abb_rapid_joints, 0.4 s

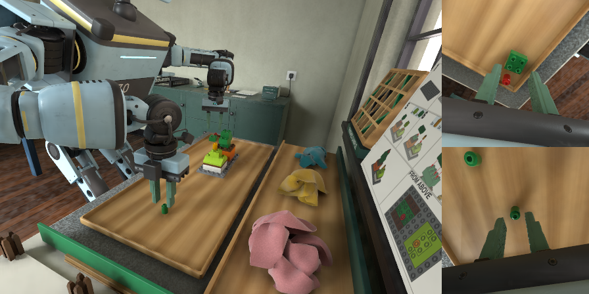R joints 97 58 -81 114 76 -86 -37, 455 -284 48, 0 0 -100, 100 4 0, 28. L joints 118 57 -104 135 79 -80 9, 362 226 75, 0 0 -100, -94 -35 0, 40. Torso joints 385. Base. Camera 721 -639 373, -32 86 -39, 93 37 7
T_ROB_R: MoveAbsJ [97.1,58.2,-80.8,113.7,76.1,-86.0,-37.0], vmax, fine, tool0;
T_ROB_R: g_MoveTo 28.4;
T_ROB_L: MoveAbsJ [117.8,57.0,-104.1,134.6,79.1,-80.0,9.1], vmax, fine, tool0;
T_ROB_L: g_MoveTo 39.6;
Set_torso [384.8];
Set_base [0.0,0.0,0.0];

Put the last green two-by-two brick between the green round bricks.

T_ROB_R: MoveAbsJ [96.8,58.1,-80.9,113.6,75.9,-85.8,-37.1], vmax, fine, tool0;
T_ROB_L: MoveAbsJ [116.2,57.1,-107.0,134.1,75.6,-77.5,-2.1], vmax, fine, tool0;
Set_torso [386.5];
